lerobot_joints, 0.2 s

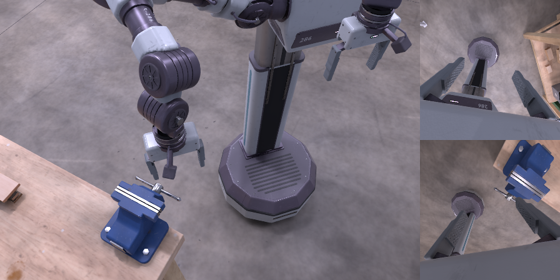R joints -14 122 3 110 -67 24 120, 372 -492 1122, 0 0 -100, 0 -100 0, 104. L joints 135 5 -87 120 -69 42 -145, 307 -38 1245, 0 0 -100, 0 -100 0, 104. Torso joints 813. Camera 757 -499 1803, -54 12 -84, 28 96 -4
{"right_j1.pos": -13.9, "right_j2.pos": 121.5, "right_j3.pos": 3.2, "right_j4.pos": 110.3, "right_j5.pos": -66.9, "right_j6.pos": 24.1, "right_j7.pos": 120.1, "right_grip.pos": 100, "left_j1.pos": 135.5, "left_j2.pos": 4.6, "left_j3.pos": -86.7, "left_j4.pos": 119.9, "left_j5.pos": -68.9, "left_j6.pos": 41.6, "left_j7.pos": -145.1, "left_grip.pos": 100, "t1.pos": 813.0}

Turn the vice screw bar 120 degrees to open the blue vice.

{"right_j1.pos": -16.6, "right_j2.pos": 119.5, "right_j3.pos": 3.3, "right_j4.pos": 111.0, "right_j5.pos": -65.2, "right_j6.pos": 20.8, "right_j7.pos": 120.8, "right_grip.pos": 100, "left_j1.pos": 134.6, "left_j2.pos": 4.3, "left_j3.pos": -87.0, "left_j4.pos": 120.7, "left_j5.pos": -68.4, "left_j6.pos": 40.3, "left_j7.pos": -144.3, "left_grip.pos": 100, "t1.pos": 837.9}
